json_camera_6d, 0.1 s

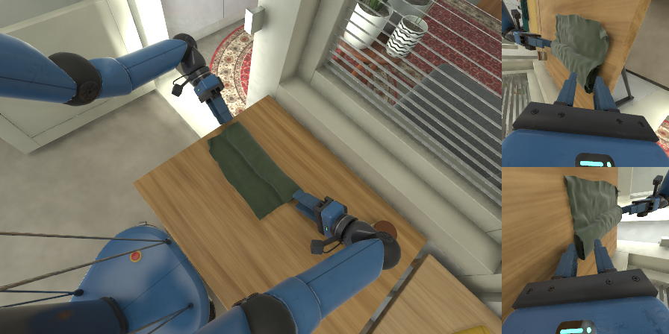R 134 91 682, -59 -36 72, -28 -75 -61, 34. L -79 -147 768, 48 84 26, -43 -3 90, 34. Base. Camera 679, 9 -43 -90
{"right": {"position": [0.134, 0.091, 0.682], "rotation": [-0.756, 0.558, -0.342, -0.277, -0.746, -0.606], "gripper": 0.034}, "left": {"position": [-0.079, -0.147, 0.768], "rotation": [-0.762, 0.549, -0.343, -0.429, -0.032, 0.903], "gripper": 0.034}, "base": [0.000, 0.000, 0.000]}

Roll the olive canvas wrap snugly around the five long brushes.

{"right": {"position": [0.129, 0.087, 0.688], "rotation": [-0.756, 0.554, -0.350, -0.272, -0.751, -0.601], "gripper": 0.034}, "left": {"position": [-0.075, -0.141, 0.769], "rotation": [-0.758, 0.551, -0.349, -0.434, -0.027, 0.901], "gripper": 0.034}, "base": [0.000, 0.000, 0.000]}
